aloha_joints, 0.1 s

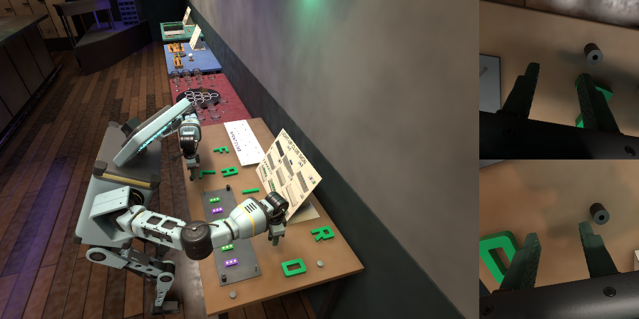R joints 131 43 -100 65 98 -90 21, 629 -369 83, 0 -1 -100, -1 100 -1, 42. L joints 124 36 -83 135 99 -94 100, 334 116 83, -1 0 -100, 0 100 0, 41. Torso joints 362. Base. Camera 375 -979 1018, 15 77 -62, 98 -21 -2
[2.157, 0.623, -1.449, 2.355, 1.723, -1.644, 1.741, 0.38, 2.280, 0.745, -1.753, 1.137, 1.710, -1.574, 0.369, 0.38, 0.362, 0.000, 0.000, 0.000]

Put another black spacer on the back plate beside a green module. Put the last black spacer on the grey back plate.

[2.157, 0.614, -1.451, 2.345, 1.723, -1.646, 1.741, 0.38, 2.276, 0.744, -1.753, 1.126, 1.711, -1.571, 0.359, 0.38, 0.362, -0.014, 0.015, 0.045]
